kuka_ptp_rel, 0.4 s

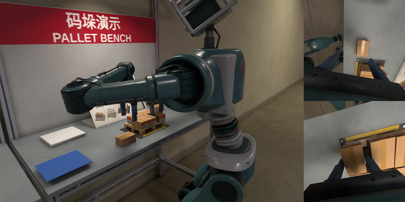R joints 79 51 -90 124 79 -86 89, 361 -173 64, 0 1 -100, 27 96 1, 60. L joints 83 37 -78 123 90 -100 -28, 352 104 150, 0 0 -100, 91 -40 0, 88. Torso joints 379. Base. Camera -171 790 444, 49 -83 -26, -87 -50 -4

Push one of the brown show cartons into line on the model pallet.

R: PTP_REL {A1 -3.10, A2 9.85, A3 4.39, A4 3.78, A5 2.43, A6 12.03, A7 -6.75}
L: PTP_REL {A1 -0.03, A2 0.07, A3 0.01, A4 -0.03, A5 -0.01, A6 0.03, A7 -0.10}
